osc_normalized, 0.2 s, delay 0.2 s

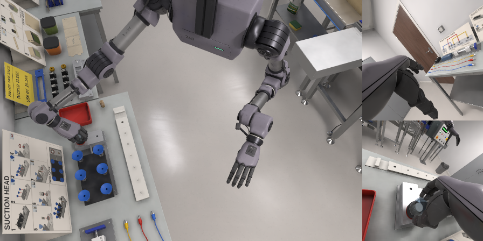R 514 -420 98, 1 0 -100, -22 98 0, 51, tips 15 13 124, 23 80 125, 5 80 125, -11 40 66, -27 38 59. L 399 300 220, 50 0 -87, -87 0 -50, 96, tips 15 12 123, 26 -105 124, 5 -106 125, -16 -106 122, -40 -102 103. Base. Camera 847 281 1306, -45 -22 -87, -46 89 1

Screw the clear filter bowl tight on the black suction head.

[0.000, 0.000, 0.000, -0.007, 0.001, -0.006, 0.12, -0.001, 0.031, 0.000, 0.000, -0.028, 0.000, 0.000, -0.025, 0.000, 0.000, 0.000, 0.000, 0.000, 0.000, 0.000, 0.000, 0.000, 0.000, 0.000, 0.000, 0.000, -1.00, 0.000, 0.000, 0.000, 0.000, 0.000, 0.000, 0.000, 0.000, 0.000, 0.000, 0.000, 0.000, 0.000, 0.000, 0.000, 0.000, 0.000, 0.000]
